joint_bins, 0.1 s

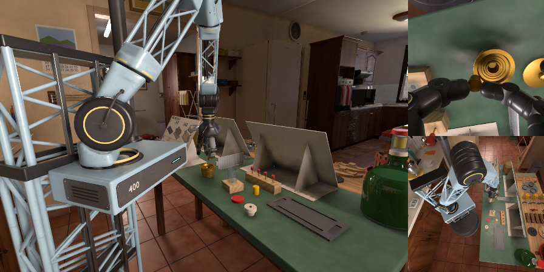R joints -38 30 44 131 -40 33 -14, 175 462 916, 0 0 -100, -60 80 -1, 12, tips 0 -20 159, 30 95 176, 0 15 161, -30 95 176. Torso joints 505. Base. Camera 492 -394 1210, -36 91 -21, 93 36 -3

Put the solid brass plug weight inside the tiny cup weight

127 131 131 126 122 129 115 0 128 128 128 128 128 128 128 128 128 128 128 128 128 128 128 128
